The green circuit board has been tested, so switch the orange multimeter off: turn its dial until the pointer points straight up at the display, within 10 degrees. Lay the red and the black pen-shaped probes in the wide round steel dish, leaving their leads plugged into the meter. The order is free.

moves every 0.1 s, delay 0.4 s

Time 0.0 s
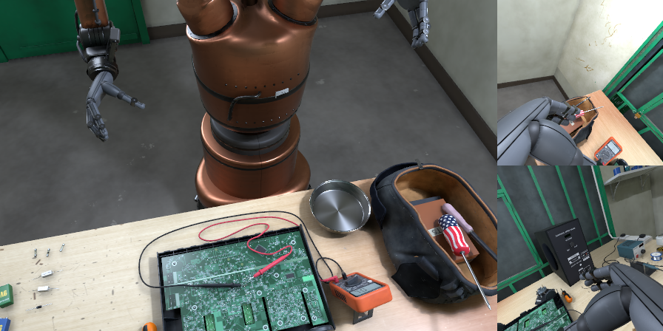C553 R430647393573537442438500422081t513490603i518589604m503589605r489590602e416562466 L564605410466538414410459518081t513510603i518411604m503411605r489410602e565547524

hold
R500502500 L500502500
R500507500e500508500 L500508500e500508500
R500515500e500516501 L500515500e500517501
R500522500e500522500 L500522500e500522500
R500526500e499525496 L500525500e501522498
R500525500e499524496 L500526500e501522498
R500523500e499523498 L500523500e500521499
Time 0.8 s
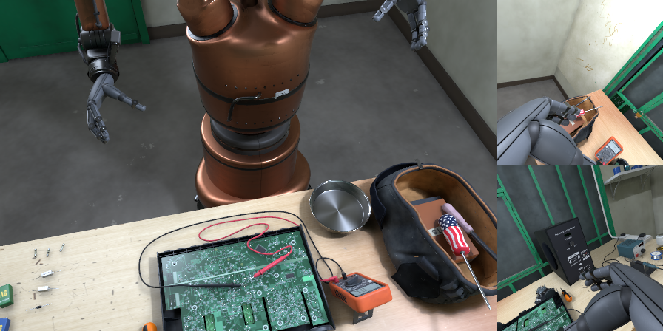C553 R430649393573537442438500422081t513490603i518589604m503589605r489590602e416563466 L564607410466538414410459518081t513510603i518411604m503411605r489410602e565548524

R500520501e499521500 L500520501e500520500
R500519501e500519501 L500519501e500520501
R500519500e501520501 L500519500e499521501
R500520500e500521501 L500520500e499521500
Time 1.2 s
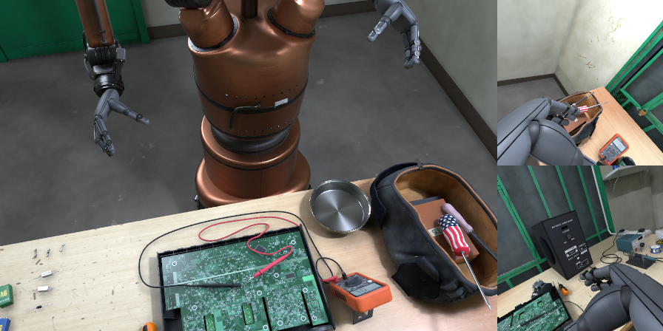C553 R430660393573537442438500422081t513490603i518589604m503589605r489590602e415574465 L564618410466538414410459518081t513510603i518411604m503411605r489410602e566558523

R500520500e500520501 L500520500e500521500
R500516500e502517504 L500516500e500521502
R500508500e502511505 L500509500e499515503
hold
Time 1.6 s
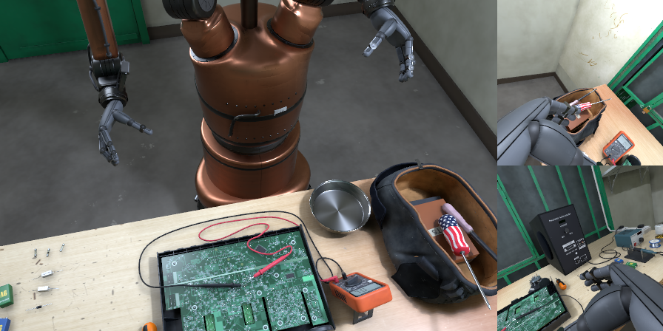C553 R430669393573537442438500422081t513490603i518589604m503589605r489590602e415582465 L564626410466538414410460518081t513510603i518411604m503411605r489410602e565566523

L500499501
hold
hold
hold
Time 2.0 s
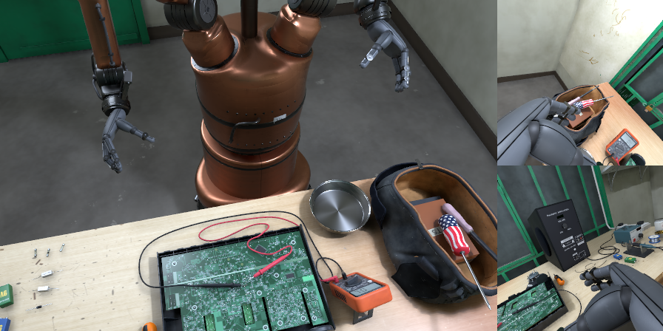C553 R430674393573537442438500422081t513490603i518589604m503589605r489590602e416589467 L564632410466538414410459518081t513510603i518411604m503411605r489410602e565575524

hold
Li501500500r500509501
Lm501500500r500536496
Li502500500m502500500r502554473
Lr502544457
Lr502521462
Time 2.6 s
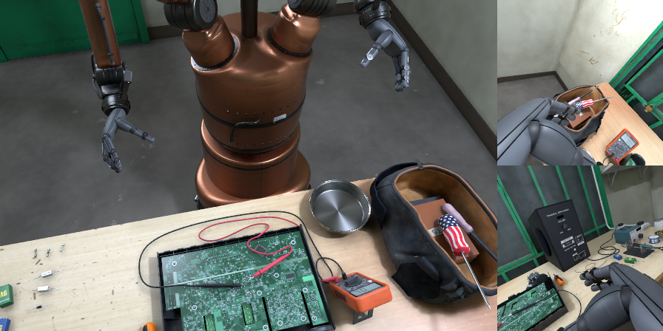C553 R430674393573537442438500422081t513490603i518589604m503589605r489590602e416589466 L564632410466538414410459518081t513510603i518411604m503411605r489410602e565575524

Lr501504480
hold
Lt500499500i500501500m500501500r500499495
L500502492500501497500t500488501i500515501m500512500
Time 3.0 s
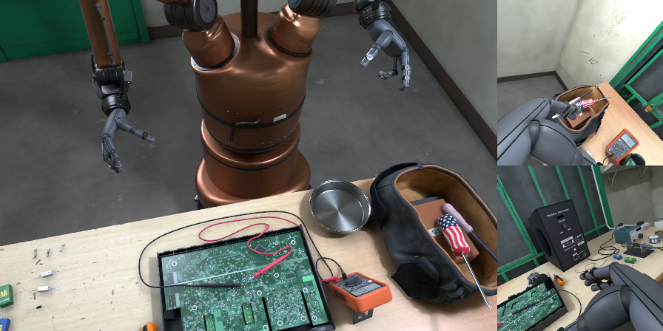C553 R430674393573537442438500422081t513490603i518589604m503589605r489590602e416589466 L564632410466538414410459518081t513510603i520411604m505411605r491463578e565575524

L499507481500502491500t500488501
L498513469500503485500t500486501i500513500m500512500
L498516460499504481500t500488500i500511500m500512500
L497519456499504479500t500487500i500512500m500512500
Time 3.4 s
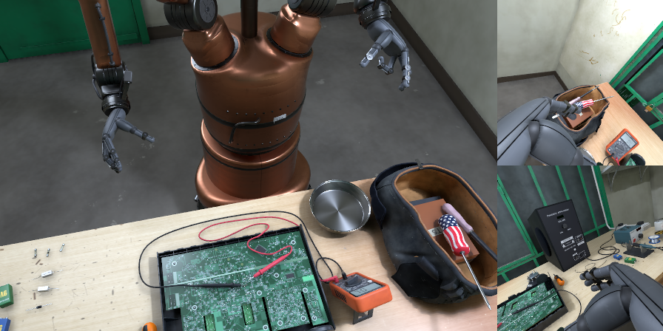C553 R430674393573537442438500422081t513490603i518589604m503589605r489590602e416589466 L564632410466538414410459518081t513510603i520412604m505411605r492467558e565575524

L495521455500505478500t500487500i500512500m500512500
L494523455500505478500t500489500i500511500m500512500
L493525456499505478500t500490500i500505500m500511500
L491528458499505478500t500497500i500504500m500505500
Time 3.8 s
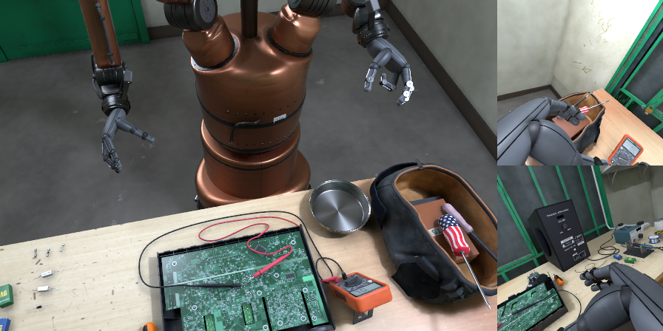C553 R430674393573537442438500422081t513490603i518589604m503589605r489590602e416589466 L564637398470544415405478522055t513495605i520429605m505426605r491466555e569576509

L490530460499504478500t500496500m500503500
L488532462499504478500t500495499i500505499m500503499
L487534464500504479500t501484496i499509498m500509497r500500498
L485536468500504480500t500499500i500499500m500501500r500501500
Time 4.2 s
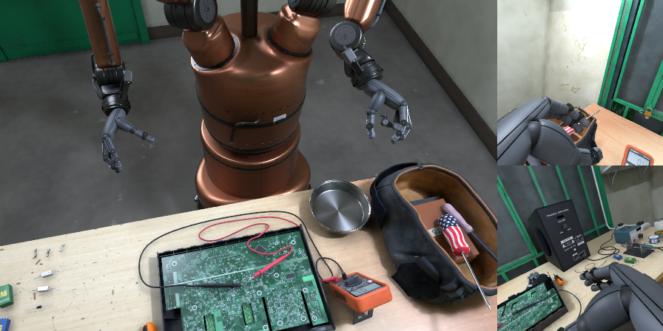C553 R430674393573537442438500422081t513490603i518589604m503589605r489590602e416589466 L562647379480552417405510529027t513481605i520442605m505441606r491466555e570585484

L482538471499504481500t500504501i500497501m500498501r500500501
L482539473499504481500
L483540473500504482500
L486539475500504484500t500501500
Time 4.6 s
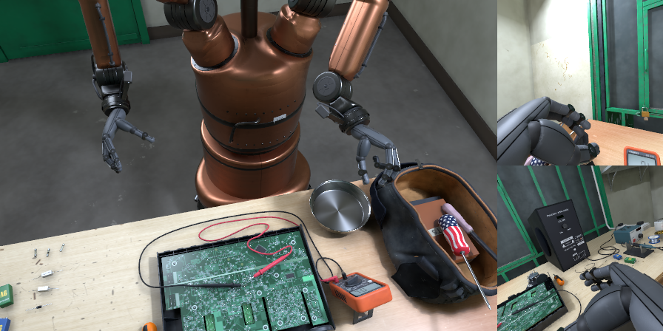C553 R430674393573537442438500422081t513490603i518589604m503589605r489590602e416589466 L557661362492557418415540535014t513474604i520447605m505446604r491466555e564599463

L491537478500503487500
L496533481499502490500
L501529484499502493500
L503524487500501496500
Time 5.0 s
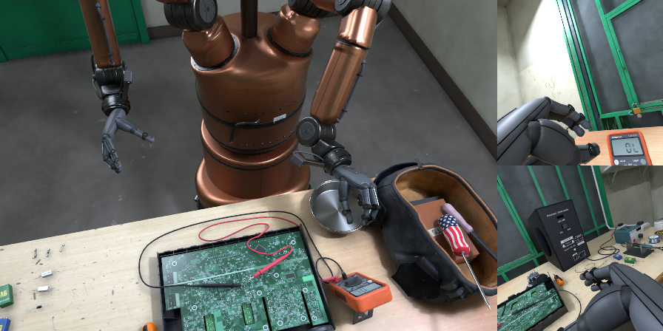C553 R430674393573537442438500422081t513490603i518589604m503589605r489590602e416589466 L550678350503557418432561540020t513477605i520444606m505445605r491466556e555616448

L503519491500500498500
L502512495500500499500
hold
hold
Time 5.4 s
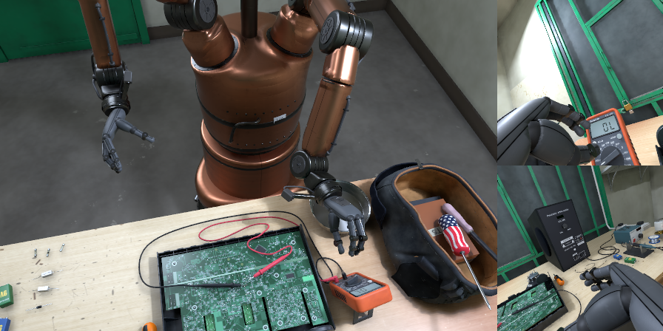C553 R430674393573537442438500422081t513490603i518589604m503589605r489590602e416589466 L548694340509555417445572542020t513477604i520444606m505444605r491466556e548636440

hold
hold
L500500499t500499500i500502500m500501500
L502504494t500496499i500503499m500502499r500500499
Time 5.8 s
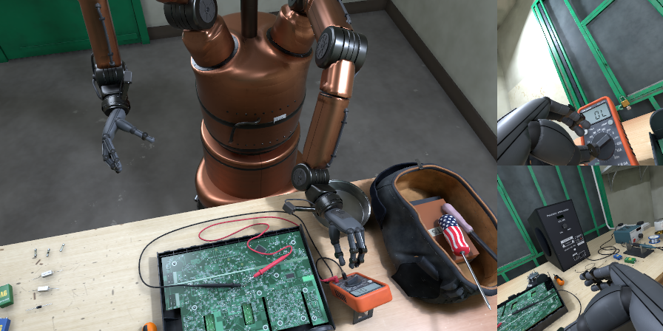C553 R430674393573537442438500422081t513490603i518589604m503589605r489590602e416589466 L549699338510555417446573542020t513477604i520444606m505444605r491466556e548640440

L503507489501500500500t501490497i500506498m500505498r500500498
L504508488t500499500i501500500m500501500r500501500
L503506491501500499500i500498501r500500501
L503505494m500498501r500500501
L502504495
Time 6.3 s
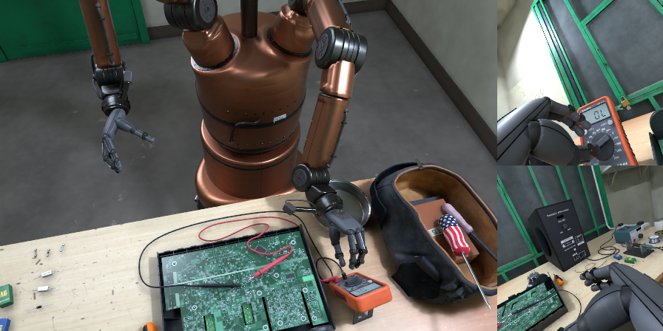C553 R430674393573537442438500422081t513490603i518589604m503589605r489590602e416589466 L549699337510555417446573542018t513476604i520446605m505445605r491466556e548641439

hold
L500500499t500501500
hold
hold
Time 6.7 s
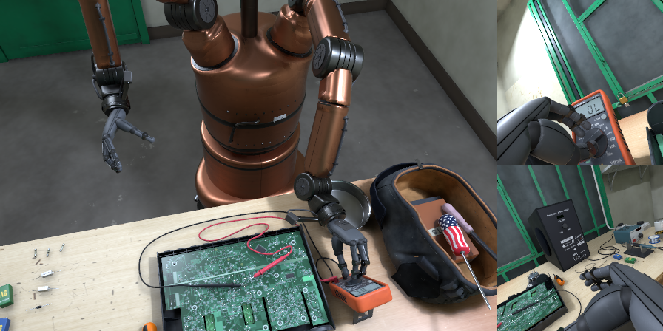C553 R430674393573537442438500422081t513490603i518589604m503589605r489590602e416589466 L550702333510557418446572543015t513474604i520446605m505446605r491466556e547646439

Lt500496500i500504499m500504500
L499500500t500496499i500503499m500501500
Lt501489497i499506498m500504498r500500498
Lt502483494i499509498m500507497
L500499501t502483493i499509497m500508496r500500497
Lt501492497i500505499m500504499
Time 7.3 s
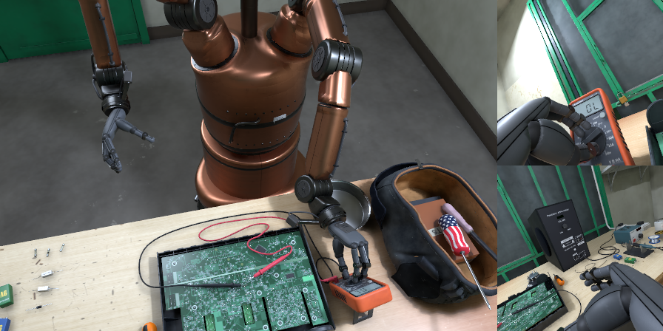C553 R430674393573537442438500422081t513490603i518589604m503589605r489590602e416589466 L551703332510557418446573543016t513475604i520446605m505447605r491466556e547648439

Li500502499r500500498
Lt500494498r500500498
Lt500493497i499502499m499503499r500500498
Lt501492497i499503499r500500498
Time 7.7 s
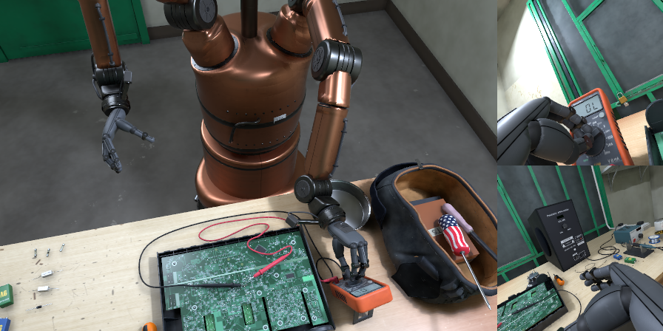C553 R430674393573537442438500422081t513490603i518589604m503589605r489590602e416589466 L550703332510557418446572543000t514463601i519455603m506452603r491466553e547648439

Lt501491496m499504498r500500498
Li499504498r500499498
Lt501490495
Lt501495498i500501500m500502500r500500501
Lt500504501i501496501m501497501r500501504
Lt499511503i501492502m501494502r500500506
Lt499512503m501493502r500500505
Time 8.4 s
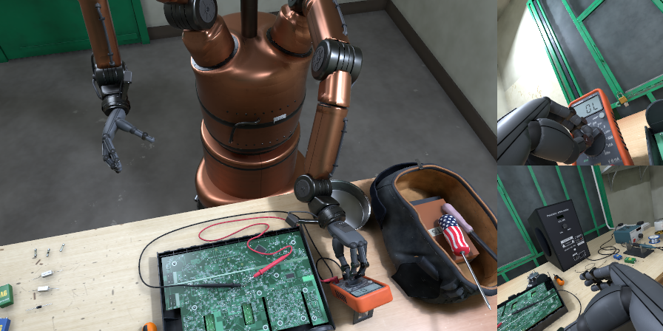C553 R430674393573537442438500422081t513490603i518589604m503589605r489590602e416589466 L550703332510557418446573543000t514463601i518455603m504453603r491465549e546647439

Lm500495502
Lm500498501
L500500499499500499500t500501500
L500501499499500498500
L501501499499500498500
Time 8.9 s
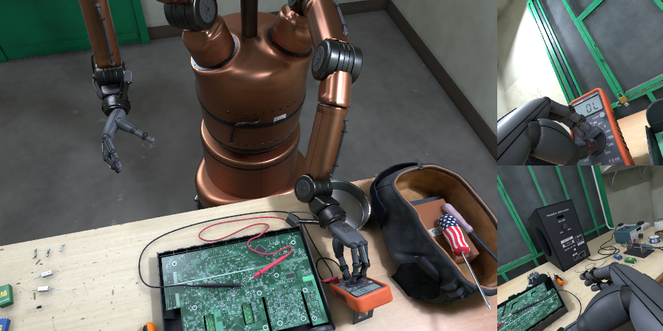C553 R430674393573537442438500422081t513490603i518589604m503589605r489590602e416589466 L551703332510557418446572543013t513473604i519448605m505447605r491466554e547648439

hold
hold
R500500500 Lt500497500i500503500m500503500
Lt500495499i500502500m500502500
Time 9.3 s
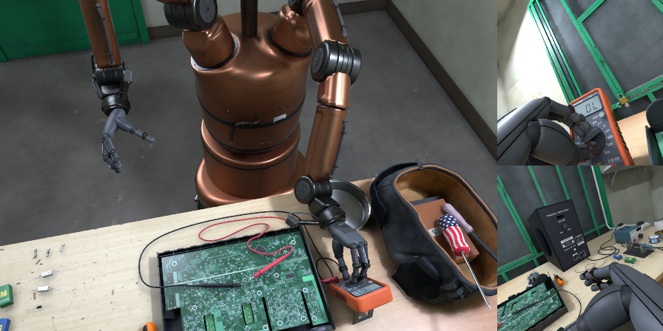C553 R430674393573537442438500422081t513490603i518589604m503589605r489590602e416589466 L551703332511556418448574543016t513475604i519447605m505446605r491466555e546649439

Lt501488496i500505498m500505498r500500498
Lt502481493i499509497m499509496
Lt501486495i499507498m499507497r500500498
Lt501488496i499506498r500500498
Lt501492497i499505498r500500498
L500500500500500499500i500502499m500504499r500500498
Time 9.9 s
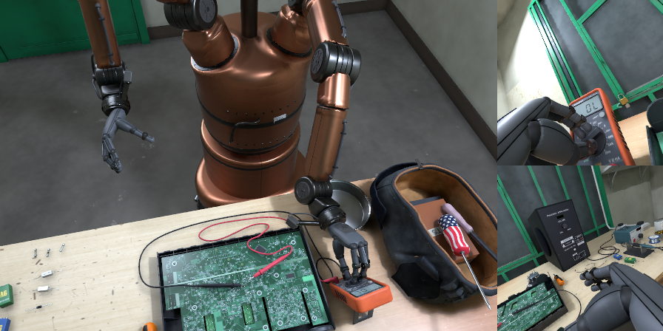C553 R430674393573537442438500422081t513490603i518589604m503589605r489590602e416589466 L551703332512555417448574542008t513470603i520450605m505449604r491466555e546649438

Lt501494497i500502499r500500498
Lt501492497i500503499m500504498r500500498
Lt501491496i499503499m500505497r500500498
Lt501490496i499504499r500499498
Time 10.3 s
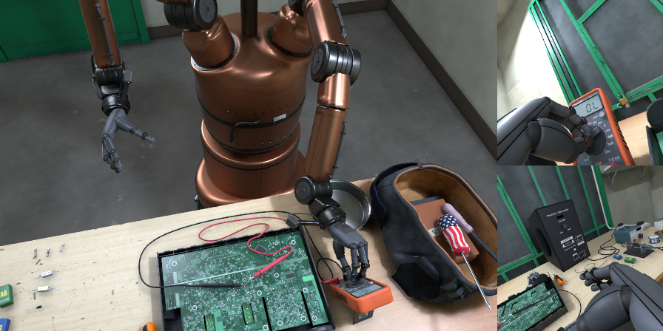C553 R430674393573537442438500422081t513490603i518589604m503589605r489590602e416589466 L551703332512555417448574542000t513463602i519454603m505452603r491466552e546649438

Lt501489495m500506497
Lm500505498
L500500500t501495498i500501500m500502500r500500501
L499498502t500506501i500494501m500495501r500501504
L497494508500498499500t499514503i501490502m500491502r500500506
L494489514500497498500t499515503i501490502m500491502r500501505
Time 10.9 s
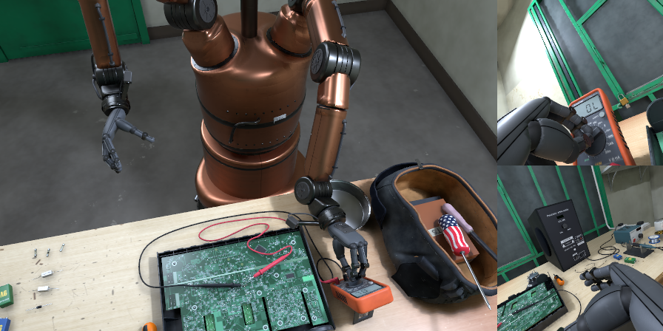C553 R430674393573537442438500422081t513490603i518589604m503589605r489590602e416589466 L551703332512555417449575542000t514463602i519454603m505453603r491465548e546649438

L494487514500497498500i501494501r500501504
L496489511501497498500m500498500
L498494506r500500501
L499499503
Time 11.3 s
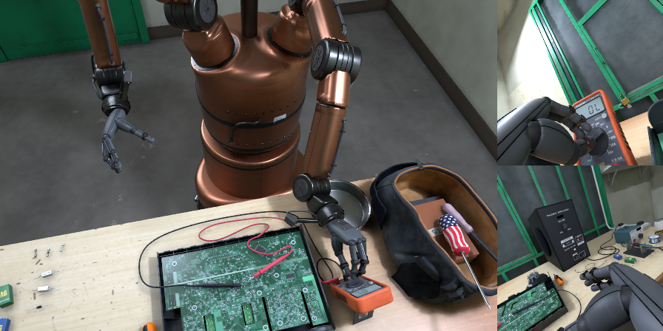C553 R430674393573537442438500422081t513490603i518589604m503589605r489590602e416589466 L550702334514555418449575541011t513471603i520448605m505447605r491465553e546647439

hold
hold
L500499500
Lt500504501i499495501m500503498
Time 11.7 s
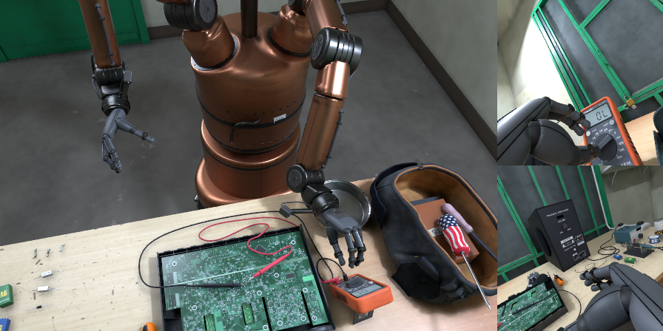C553 R430674393573537442438500422081t513490603i518589604m503589605r489590602e416589466 L549698338518555419449576541022t513478605i520444606m505443605r492466556e545640439

Lt500513502i498484502m499514488
Lt500524500i496475500m499520472
Lt500527498i496474497m500516464
Lt500521497i495482496m501506471
Li496491498m501501487
Lm501500496
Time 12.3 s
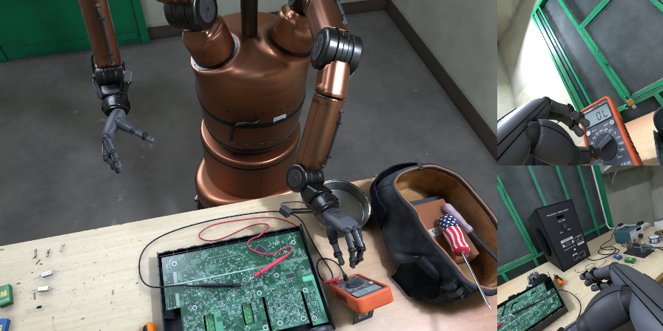C553 R430674393573537442438500422081t513490603i518589604m503589605r489590602e416589466 L548698338518555419449576541030t513485606i519433607m504453598r492466556e545640439

Lm500500498
Lt500496501i499505501
Lt500489501i499512501
Lt500486501i500512501
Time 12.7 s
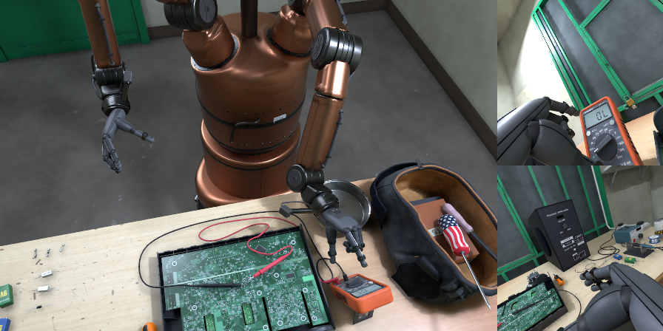C553 R430674393573537442438500422081t513490603i518589604m503589605r489590602e416589466 L548698338518555419449576541060t512510603i514410604m505464565r492466556e545640439

Lt500488500i500509499
Lt500489500i500508499
Lt500488500i500510500
Lt500488500i500512500
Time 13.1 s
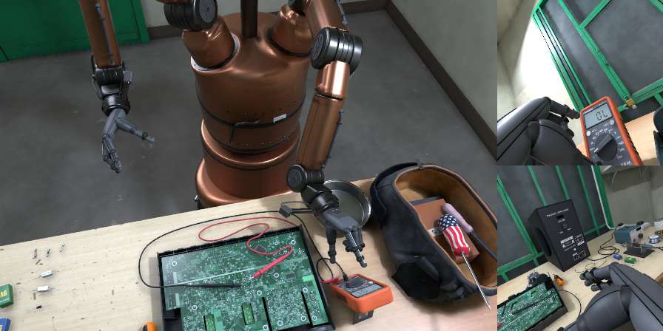C553 R430674393573537442438500422081t513490603i518589604m503589605r489590602e416589466 L548698338518555419449576541048t513503605i512421606m505464563r492466556e545640439

Lt500490500i500512500
Lt500492500i500511500
Lt500492500i500505500
Lt500497500i500504500
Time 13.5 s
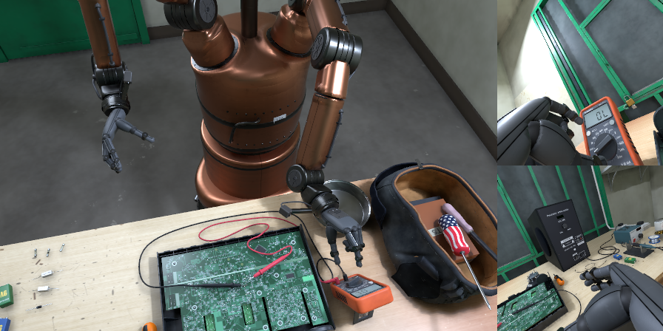C553 R430674393573537442438500422081t513490603i518589604m503589605r489590602e416589466 L548698338518555419449576541028t513489605i512433605m505464563r492466556e545640439

Lt500500499
L501500499t500495498i501508498m500500499r500500499
L502504494t500499500i500501500r501500500
L504508489t501492499i501507498r500500499
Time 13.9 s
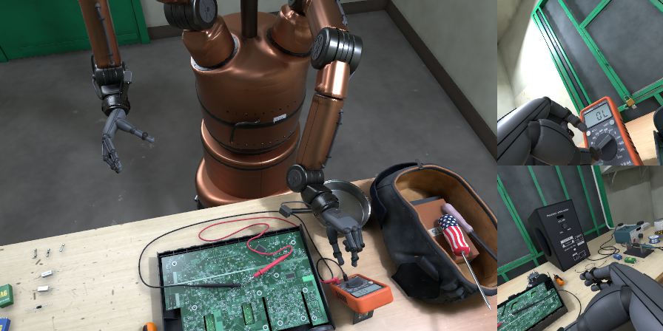C553 R430674393573537442438500422081t513490603i518589604m503589605r489590602e416589466 L548698338518555419449576541012t513478605i513444606m505464563r492466556e545640439

L505509488t501486496i502513495m500500498r500500497
L504507490t500501501i500497501m500500501r499500500
L502504494i499492502r500500501
Lt499508502r500500502
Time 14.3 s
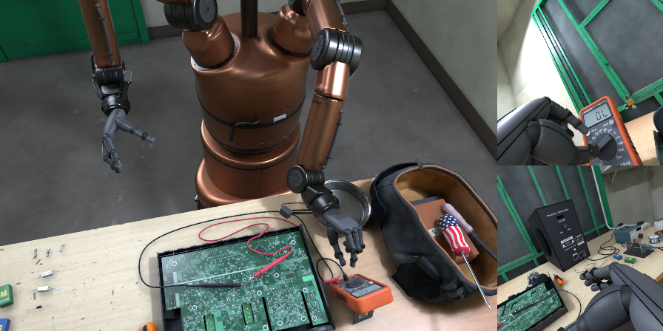C553 R430674393573537442438500422081t513490603i518589604m503589605r489590602e416589466 L549699337518555419449576541007t513476604i513449605m505464562r492466555e545642439

hold
hold
hold
hold
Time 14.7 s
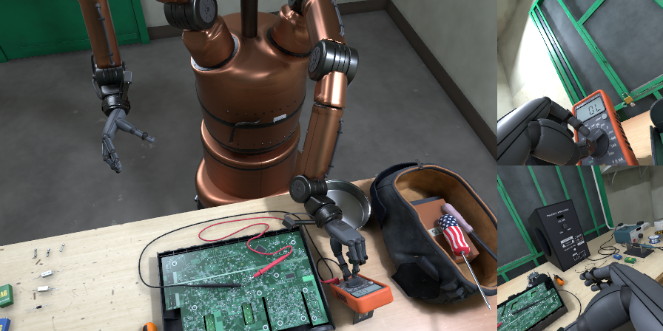C553 R430674393573537442438500422081t513490603i518589604m503589605r489590602e416589466 L550702333518555419449576541003t513472604i513449605m505464562r491466554e544648438

L500501498499500499500t500497500i500502500m500500499
L501502497t501490498i501509498m500500498r500500499
L501503497t500496499i500504499m500500499r500501500
L501503498500499500500t500502500i500499500m500500501r500500501
L501502498r500500501
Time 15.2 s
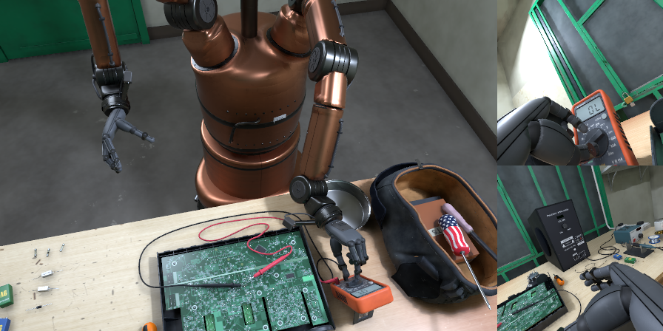C553 R430674393573537442438500422081t513490603i518589604m503589605r489590602e416589466 L550702332518555418450577540008t513475604i513446605m505464563r492466555e544649438

Lt500504501
hold
L500500500
hold
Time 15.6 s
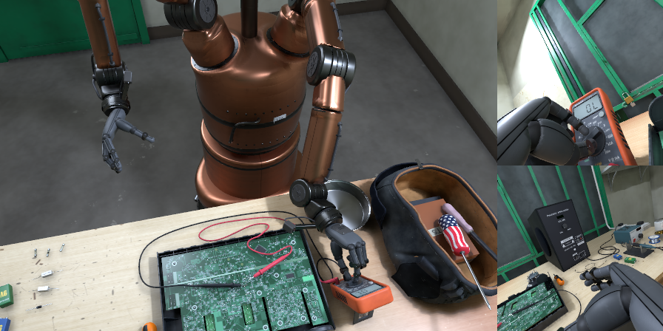C553 R430674393573537442438500422081t513490603i518589604m503589605r489590602e416589466 L551703331519555418450577540004t513473604i513448605m505464563r492466556e543652438

hold
Lt500497500i500502500
Lt500495499m500500499r500500499
Lt500497500
Lt500495499i500504499
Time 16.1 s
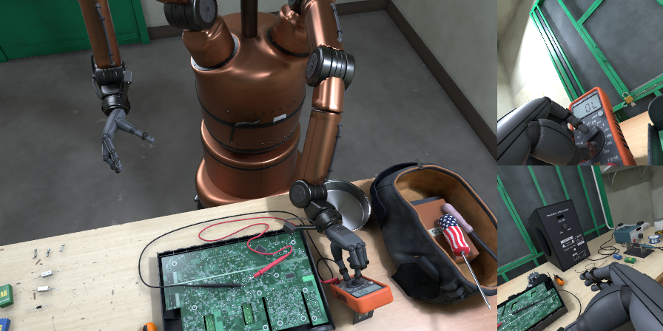C553 R430674393573537442438500422081t513490603i518589604m503589605r489590602e416589466 L551703331519555418450577540007t513475604i513448605m505464563r492466556e543652438

Lt500500501i500501501
Lt500496499i500504499
Lt501491497i502509497m500500498r500500498
Lt502484494i503516494m500500497
Lr500500497
Lm500500497
Li501514494m500500497r500500498
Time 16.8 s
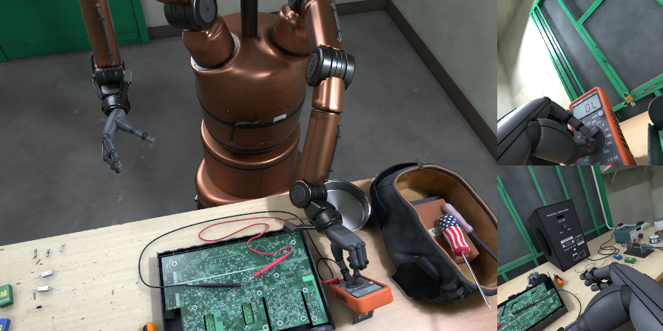C553 R430674393573537442438500422081t513490603i518589604m503589605r489590602e416589466 L551703331519554418450577540000t513469604i514452605m505464562r492466555e543652438

Lr500500498
Lm500500497r500500498
Lt502484494i502516493r500500498
Lt503482493i503517492m500500498r500499498
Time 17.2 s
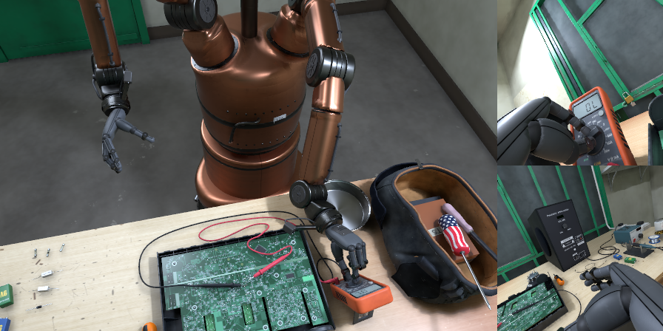C553 R430674393573537442438500422081t513490603i518589604m503589605r489590602e416589466 L551703331519554418450577539000t513468604i515453605m505464558r492466552e543652438

L500500501t503481492i503518491m500499498
L500501501501502498500r500499498
L500501501501505496500
L500501501502508494500m500499499r500499499
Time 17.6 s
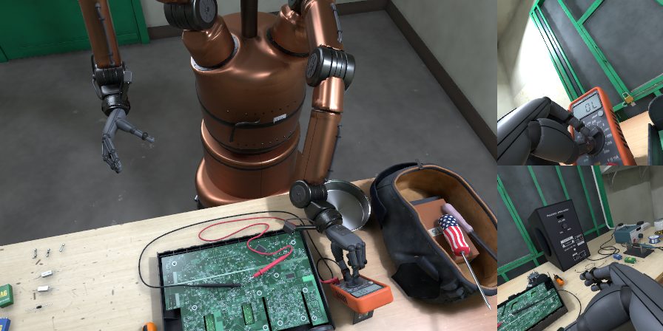C553 R430674393573537442438500422081t513490603i518589604m503589605r489590602e416589466 L551703331519554418450577539000t513468604i514453605m505463555r492466549e543652438

L500500501503510492500
L500500500503512490500
L501500500503514489500
L501500500504514488500
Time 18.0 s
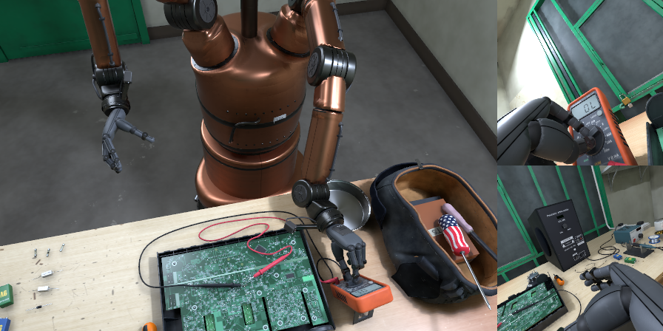C553 R430674393573537442438500422081t513490603i518589604m503589605r489590602e416589466 L551704331517555418457579544000t513467604i513453605m505462553r492465547e545651438

L500500500505514488500
L500499500505514488500
L500499499505513487500
L499499499505511486500
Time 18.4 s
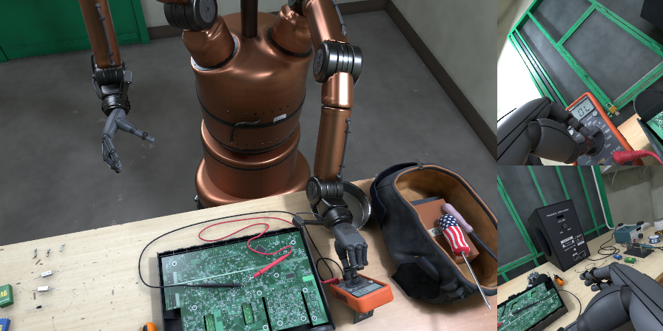C553 R430674393573537442438500422081t513490603i518589604m503589605r489590602e416589466 L551704331510557418479582554000t513467604i514453605m505462553r492464547e548647439

L499499499505511486500
L499499499505511486500
L500500499505511486500
L499500499505510487500
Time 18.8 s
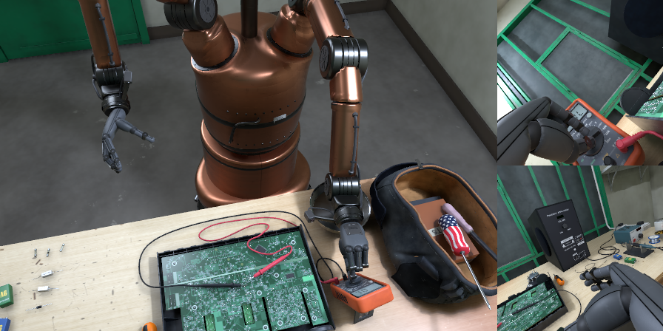C553 R430674393573537442438500422081t513490603i518589604m503589605r489590602e416589466 L551704331506561421506579561000t513467604i514453605m505462553r492464547e550644439

L499500499505509488500
L499500499504508489500
L500500500503507492500
L500500500502504495500
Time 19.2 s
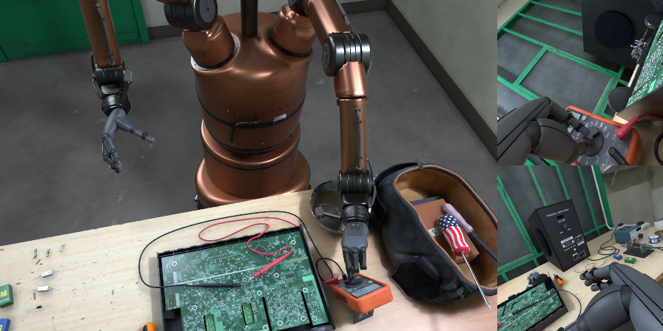C553 R430674393573537442438500422081t513490603i518589604m503589605r489590602e416589466 L551703331507566425531570564000t513467604i514453605m505462553r492464547e551642440

hold
hold
hold
L499500500501502498500
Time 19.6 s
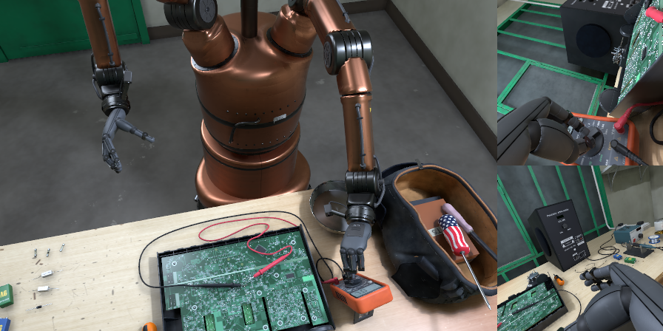C553 R430674393573537442438500422081t513490603i518589604m503589605r489590602e416589466 L551703331509568427545562564000t513467604i514453605m505462553r492464547e552641440

L499500500502504494500
L499500499502506491500
L499500499503507488500
L499501500503508486500
